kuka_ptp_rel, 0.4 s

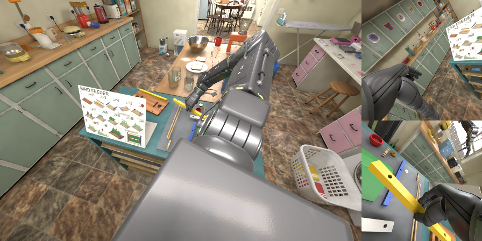R joints 6 101 -58 82 -13 54 34, 298 -545 125, 23 -6 -97, 18 98 -1, 10, tips 13 26 104, 20 48 106, 5 49 104, -8 36 47, -18 35 42. L joints 92 62 -96 125 44 -56 64, 532 171 312, 25 -6 -97, -93 25 -26, 81, tips 13 10 103, 18 -89 104, 3 -90 105, -11 -90 102, -24 -88 86. Torso joints 873. Base. Head -60 52. Camera 89 -67 676, 31 -53 -79, -87 -50 0

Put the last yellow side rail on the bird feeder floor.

R: PTP_REL {A1 0.07, A2 0.18, A3 -0.30, A4 0.16, A5 0.33, A6 -0.06, A7 -0.34}
R: GRIP(0.3)
L: PTP_REL {A1 0.04, A2 0.15, A3 0.04, A4 0.31, A5 -0.07, A6 -0.14, A7 0.11}
SET_base({forward 104.6, left 4.8, turn_left 3.11})
